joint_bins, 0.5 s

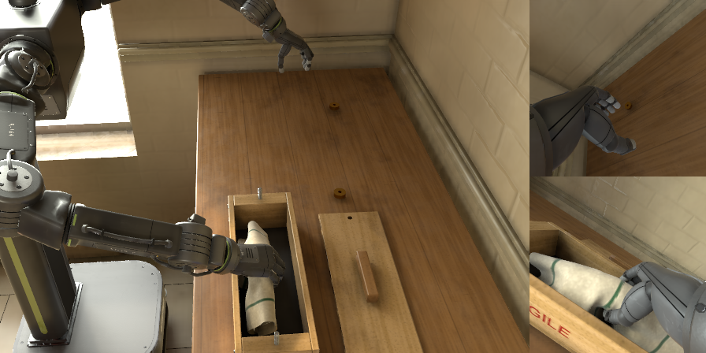R joints 44 82 -64 85 120 -22 -24, 527 -470 71, 19 26 -95, 98 5 21, 30, tips 13 15 104, 18 61 106, 3 54 104, -10 55 102, -23 53 92. L joints 98 34 -106 81 63 -61 67, 662 181 163, 0 1 -100, -99 -17 0, 57, tips 13 -4 104, 18 -74 105, 3 -74 105, -11 -75 102, -24 -76 91. Torso joints 742. Base. Camera 474 -1210 893, 6 78 -62, 100 -8 0

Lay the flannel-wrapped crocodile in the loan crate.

137 123 123 123 102 115 151 49 128 128 128 128 128 128 128 128 128 128 128 128 128 128 128 128 128 128 128 128 128 128 183 128 128 128 128 128 128 128 128 128 128 128 128 128 128 128 128 128 128 128
